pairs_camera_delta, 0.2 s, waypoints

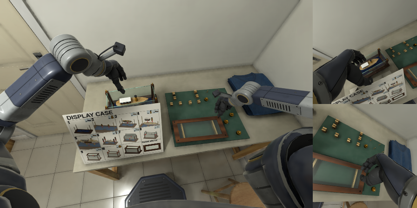R 331 48 732, -7 77 63, 15 -61 78, 13, tips 15 33 124, 24 61 126, 6 61 125, -10 40 66, -22 39 59. L -133 -80 545, 30 60 74, 12 75 -65, 63, tips 15 -9 125, 21 -86 125, 4 -87 125, -12 -88 122, -27 -88 110. Base. Head -9 56. Camera 1578, 0 -55 -84

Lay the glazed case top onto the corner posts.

R: position x=+10 y=+12 z=+10 rotation rx=-1.8 ry=+8.0 rz=+12.3 grip=+1 thumb thumb_x=-1 thumb_y=+0 thumb_z=+0 index index_x=+0 index_y=+1 index_z=+0 middle middle_x=+0 middle_y=+0 middle_z=+0 ring ring_x=+0 ring_y=+0 ring_z=+0 little little_x=+0 little_y=+0 little_z=+0 | L: position x=+50 y=-6 z=+28 rotation rx=-2.5 ry=-3.2 rz=-7.0 grip=+2 thumb thumb_x=+0 thumb_y=+2 thumb_z=+0 index index_x=+0 index_y=+0 index_z=+0 middle middle_x=+0 middle_y=+1 middle_z=+0 ring ring_x=+0 ring_y=+0 ring_z=+0 little little_x=+0 little_y=-2 little_z=-1 | base forward=+0 left=+0 turn_left=+0.0 | head pan=+0.1 tilt=-0.2
